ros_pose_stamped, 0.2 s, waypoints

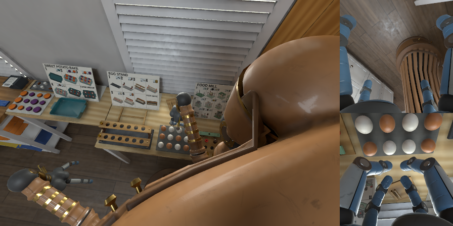R 404 -324 149, 7 0 -100, 100 2 7, 32, tips 0 -25 178, 25 0 178, 1 26 178, -26 0 178. L 434 418 131, 0 0 -100, 86 -50 0, 195, tips 0 110 179, 110 0 179, 0 -110 179, -110 0 179. Base. Camera 89 -37 990, 42 -28 -86, -56 -83 0
right_pose: {position: {x: 0.4041, y: -0.3245, z: 0.1486}, orientation: {x: 0.699, y: 0.714, z: 0.023, w: 0.027}}
right_gripper: {position: 0.0318}
right_thumb: {thumb_x: 0.0000, thumb_y: -0.0254, thumb_z: 0.1785}
right_index: {index_x: 0.0252, index_y: -0.0004, index_z: 0.1784}
right_middle: {middle_x: 0.0005, middle_y: 0.0259, middle_z: 0.1783}
right_ring: {ring_x: -0.0256, ring_y: -0.0005, ring_z: 0.1784}
left_pose: {position: {x: 0.4345, y: 0.4175, z: 0.1310}, orientation: {x: 0.867, y: 0.499, z: -0.002, w: 0.001}}
left_gripper: {position: 0.1954}
left_thumb: {thumb_x: 0.0000, thumb_y: 0.1098, thumb_z: 0.1788}
left_index: {index_x: 0.1098, index_y: 0.0000, index_z: 0.1788}
left_middle: {middle_x: 0.0000, middle_y: -0.1098, middle_z: 0.1788}
left_ring: {ring_x: -0.1098, ring_y: 0.0000, ring_z: 0.1788}
base: {forward: 0.0000, left: 0.0000, turn_left: 0.000}

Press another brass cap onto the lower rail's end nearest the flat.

right_pose: {position: {x: 0.3638, y: -0.3813, z: 0.1453}, orientation: {x: 0.693, y: 0.720, z: 0.034, w: 0.025}}
right_gripper: {position: 0.0313}
right_thumb: {thumb_x: 0.0000, thumb_y: -0.0263, thumb_z: 0.1779}
right_index: {index_x: 0.0256, index_y: -0.0004, index_z: 0.1779}
right_middle: {middle_x: 0.0005, middle_y: 0.0260, middle_z: 0.1783}
right_ring: {ring_x: -0.0257, ring_y: -0.0005, ring_z: 0.1780}
left_pose: {position: {x: 0.4350, y: 0.4180, z: 0.1304}, orientation: {x: 0.867, y: 0.499, z: -0.001, w: 0.001}}
base: {forward: -0.0005, left: 0.0003, turn_left: 0.000}
